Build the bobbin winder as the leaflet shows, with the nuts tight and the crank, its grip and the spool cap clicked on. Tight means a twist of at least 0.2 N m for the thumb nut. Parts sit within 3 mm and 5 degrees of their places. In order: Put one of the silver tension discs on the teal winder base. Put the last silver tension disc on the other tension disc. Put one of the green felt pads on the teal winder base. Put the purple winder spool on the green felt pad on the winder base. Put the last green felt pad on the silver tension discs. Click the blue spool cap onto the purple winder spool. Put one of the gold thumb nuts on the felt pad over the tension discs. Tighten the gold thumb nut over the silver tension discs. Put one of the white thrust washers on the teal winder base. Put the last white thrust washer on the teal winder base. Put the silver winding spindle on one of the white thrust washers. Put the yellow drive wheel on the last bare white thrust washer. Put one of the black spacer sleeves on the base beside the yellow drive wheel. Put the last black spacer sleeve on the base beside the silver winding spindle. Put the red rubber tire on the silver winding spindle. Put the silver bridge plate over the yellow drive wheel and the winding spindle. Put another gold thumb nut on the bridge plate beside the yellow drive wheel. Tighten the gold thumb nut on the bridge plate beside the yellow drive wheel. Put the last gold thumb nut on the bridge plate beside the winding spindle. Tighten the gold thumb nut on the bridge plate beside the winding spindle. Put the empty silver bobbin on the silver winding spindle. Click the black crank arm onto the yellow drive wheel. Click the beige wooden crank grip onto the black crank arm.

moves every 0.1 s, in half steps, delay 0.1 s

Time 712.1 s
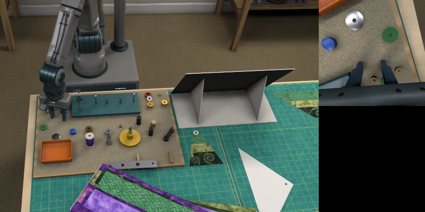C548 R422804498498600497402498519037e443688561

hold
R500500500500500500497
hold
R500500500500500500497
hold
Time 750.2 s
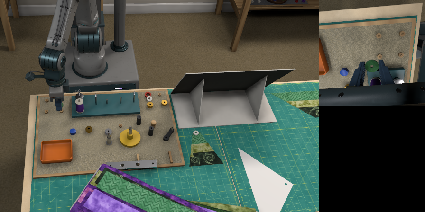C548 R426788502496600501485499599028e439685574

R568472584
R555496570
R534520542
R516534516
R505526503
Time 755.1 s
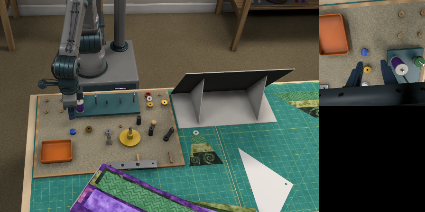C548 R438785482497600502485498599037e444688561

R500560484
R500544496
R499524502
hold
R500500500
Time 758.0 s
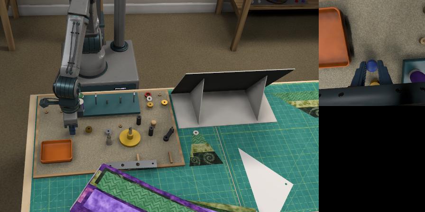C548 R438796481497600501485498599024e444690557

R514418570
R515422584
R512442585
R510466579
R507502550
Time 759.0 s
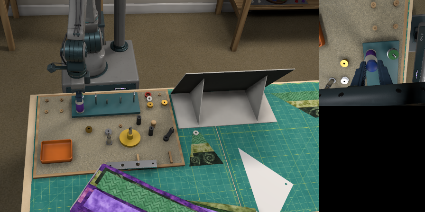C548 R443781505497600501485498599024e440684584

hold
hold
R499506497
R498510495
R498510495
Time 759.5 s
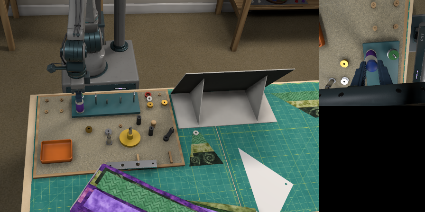C548 R442782504497600501485498599024e440684584

R499506497
R500504500
R499504502
hold
R501502498
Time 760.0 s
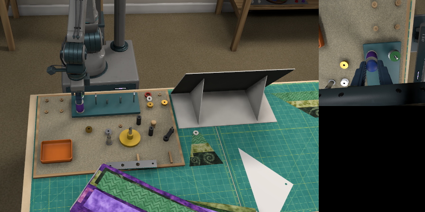C548 R442784504497600501485498599024e440684582

R500504500
hold
R499504502
R500504500
R498504499
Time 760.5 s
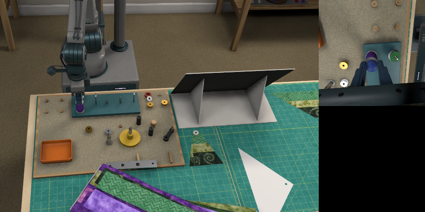C548 R442785504497600501485498599024e440684582

hold
hold
R498504499500500500491
R497506501
R497508501
R500510500
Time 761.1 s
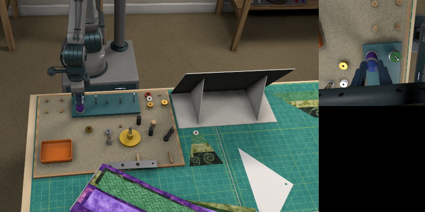C548 R442785504497600501484498599023e440684582

R500512500
R498514499
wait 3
R498510499
R498508499
R498506499
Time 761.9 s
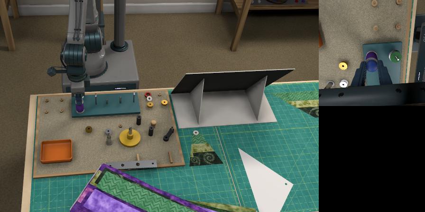C548 R442785504497600501485498599023e440684581

R499504497
R499502497
R501500498
R501498498
hold
hold
R499496497
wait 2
R499500497
R499504497
R498508499
R498512499
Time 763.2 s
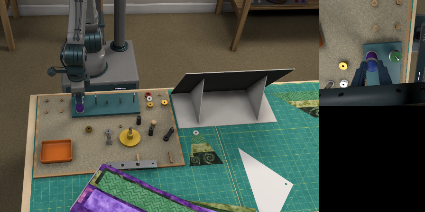C548 R442785504497600501485498599023e440684581

R498514499
R498512499
R498508499
R497504501
R497502501
R497500501500500500514
R497500501500500500509
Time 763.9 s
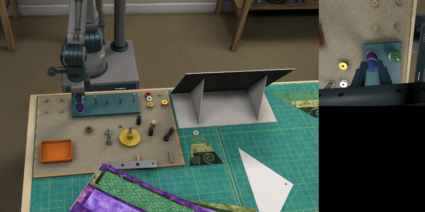C548 R442785504497600501484498599023e440684582

hold
hold
hold
hold
R501476498
R504452497500494500504
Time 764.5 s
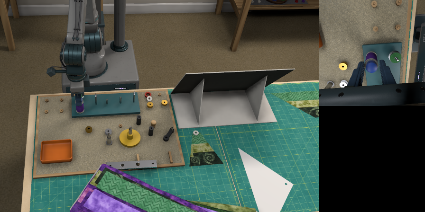C548 R442785504497600502485498599032e440684582

R508452486500470500500
R514468471500440500500
R521494459500420500500
R526512457500412500500
R525520456500410500500
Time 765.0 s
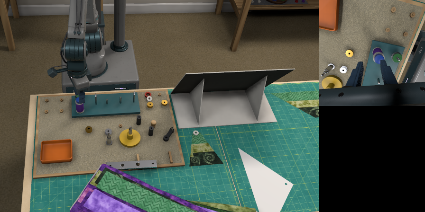C548 R446777498497600500442498582036e442685578

R523522455500408500505
R520524456500408500500
R521526459500410500500
R520538461498416499500
R517550466498428499500
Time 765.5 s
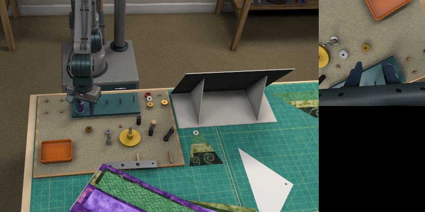C548 R451784488498600498401498513041e445688564

R509552480500456500500
R503544495499482502503
R499526502
R499510502498498499495
hold
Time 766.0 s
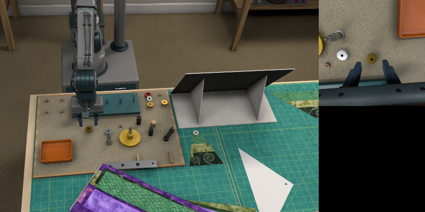C548 R453794485498600497401498485044e446690558

R500498500
hold
hold
hold
hold
R501516498
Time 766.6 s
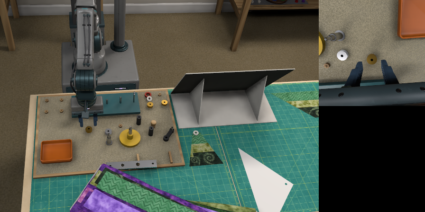C548 R453794484499600496401498484039e446690558

R501532498
R501540498
R500536500
R499524502
R499512502
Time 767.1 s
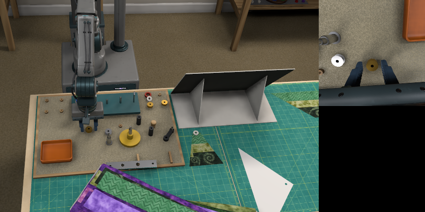C548 R453802484499600496401498484039e447691554

hold
hold
hold
R500500500500500500477
hold
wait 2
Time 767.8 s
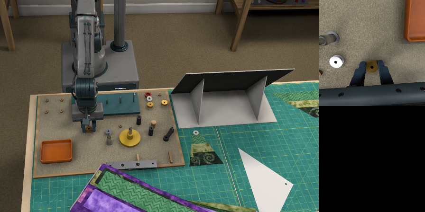C548 R453803484499600496401498485025e447691554

hold
hold
R499476502
R498450503
R497424505500498500500
R496412511500492500500
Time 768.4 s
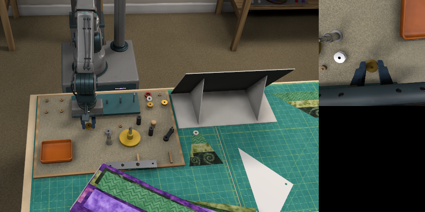C548 R452794485499600496401498484025e446689559

R488418537502468501500
R478436563502442501500
R470464582500424500500
R466486589500414500500
R463496594502408501500
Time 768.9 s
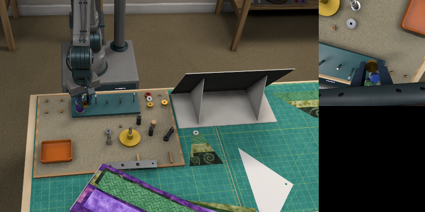C548 R447780499501600496418498443025e442685576

R465500595502408501500
R472512587502418501500
R478526572500432500500
R488536542500458500500
R494536515502484501500
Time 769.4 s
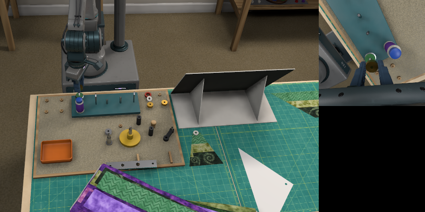C548 R438784521503600497478497402025e438684598

R500524500
hold
hold
hold
R498500499
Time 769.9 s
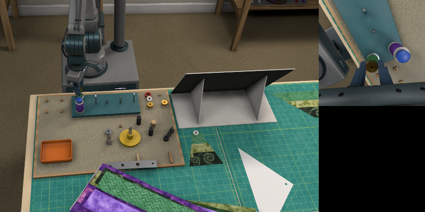C548 R438787521502600498479498402025e438684596

hold
hold
R500504500
R499506497
R499506497
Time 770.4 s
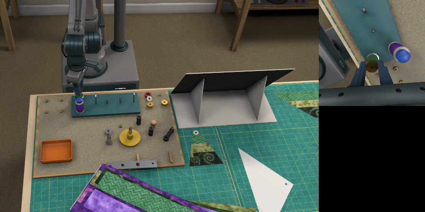C548 R438788521502600498479498402025e438684596

R499504497
hold
R498502499
hold
R500502500
hold
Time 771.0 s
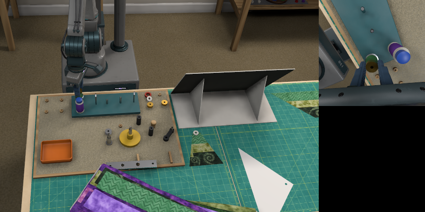C548 R438789521502600498479498402025e438684594

R502504501
R500504500
R500504500
hold
hold
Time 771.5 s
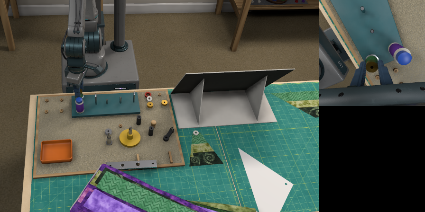C548 R438790521502600498479498402025e438684594

hold
R498508499
R500514500
R500510500
R501504498498506499500
R501504498500546500500
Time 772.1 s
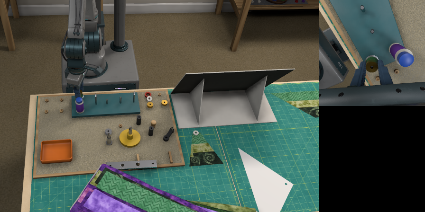C548 R438791521503600498478498403025e438684593

R500504500500588500500
R500504500500610500500
R500502500500614500500
R500502500500614500500
R500504500500614500500
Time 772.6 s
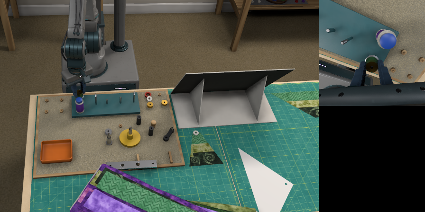C548 R439791521500600497409498459025e439684593

R500504500500614500500
R500504500500614500500
R500504500500614500500
R500504500500616500500
R498504499500616500500
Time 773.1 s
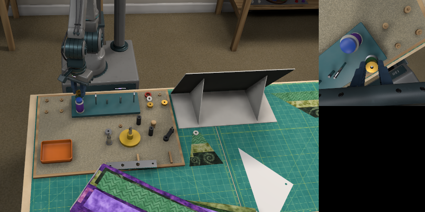C548 R440791520497600498412498548025e440684593

R498504499500614500500
R498504499500614500500
R498504499500614500500
R498504499500614500500
R498504499500614500500
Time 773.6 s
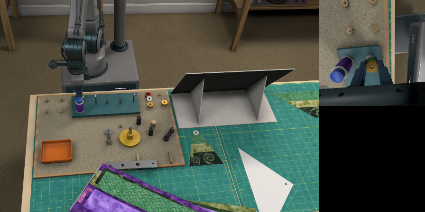C548 R440791519497600502507498600025e441684593

R497504501500616500500
R497504501500616500500
R499504502500614500500
R499504502502606501500
R499504502502568501500
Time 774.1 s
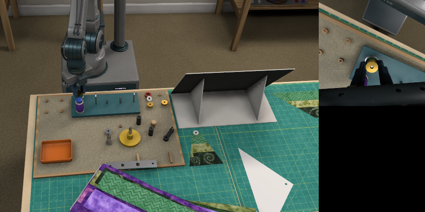C548 R439791519501600503589498546025e442684593

R499504502500528500500
hold
hold
R499504502502500501514
R499504502502500501507
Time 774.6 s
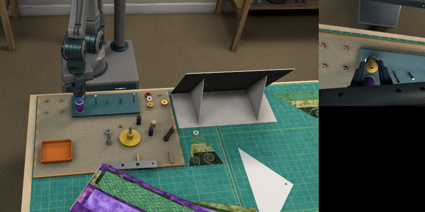C548 R438792519501600503594498535036e442684593

hold
hold
R499500502500492500500
R498498499500452500500
R498498499500410500500
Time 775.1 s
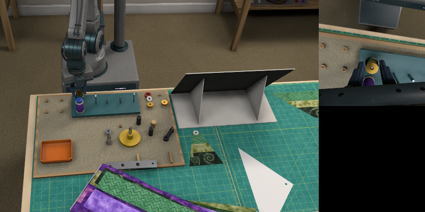C548 R438792519500600504588498548032e442684593

R500500500500390500500
R500500500500386500500
R500500500500384500500
R498500499500384500500
R498500499500384500500
